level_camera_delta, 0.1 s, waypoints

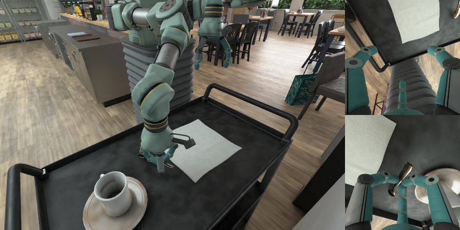R -47 411 327, 0 100 -1, -78 0 -63, 6, tips 0 -17 133, 5 4 131, -9 6 131. L 130 202 632, -4 100 -9, -67 -9 -74, 120, tips 0 68 147, 59 -34 147, -59 -34 147. Camera 1279, -1 57 82, 100 2 0

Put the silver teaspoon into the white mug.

R499472500500500500494t500505497i497498498m503498498 L505547510486473509478t500493500i487507500m513507500
